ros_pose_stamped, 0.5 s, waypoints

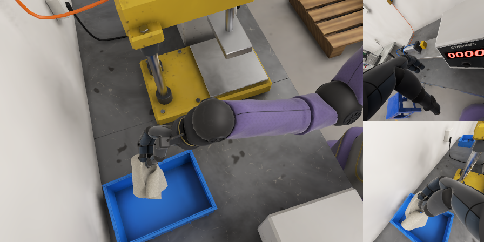R 501 -636 282, 67 -12 -73, -46 -84 -28, 0, tips 18 39 102, 26 49 106, 7 49 106. L 353 -42 226, -8 0 -100, -100 0 8, 83, tips 17 11 104, 26 -92 107, 7 -92 107. Camera 618 -421 868, -35 -30 -89, -48 87 -11
right_pose: {position: {x: 0.5015, y: -0.6365, z: 0.2820}, orientation: {x: -0.888, y: 0.276, z: -0.364, w: 0.045}}
right_gripper: {position: 0.0000}
right_thumb: {thumb_x: 0.0181, thumb_y: 0.0390, thumb_z: 0.1024}
right_index: {index_x: 0.0263, index_y: 0.0489, index_z: 0.1064}
right_middle: {middle_x: 0.0072, middle_y: 0.0489, middle_z: 0.1064}
left_pose: {position: {x: 0.3530, y: -0.0416, z: 0.2259}, orientation: {x: 0.707, y: -0.706, z: -0.026, w: 0.028}}
left_gripper: {position: 0.0826}
left_thumb: {thumb_x: 0.0168, thumb_y: 0.0108, thumb_z: 0.1042}
left_index: {index_x: 0.0263, index_y: -0.0918, index_z: 0.1065}
left_middle: {middle_x: 0.0072, middle_y: -0.0918, middle_z: 0.1065}

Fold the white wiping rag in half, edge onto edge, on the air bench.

right_pose: {position: {x: 0.5006, y: -0.6327, z: 0.2665}, orientation: {x: -0.848, y: 0.283, z: -0.447, w: -0.001}}
right_thumb: {thumb_x: 0.0217, thumb_y: 0.0663, thumb_z: 0.0851}
right_index: {index_x: 0.0263, index_y: 0.0239, index_z: 0.0904}
right_middle: {middle_x: 0.0072, middle_y: 0.0348, middle_z: 0.0993}
left_pose: {position: {x: 0.3531, y: -0.0416, z: 0.2259}, orientation: {x: 0.707, y: -0.706, z: -0.026, w: 0.028}}
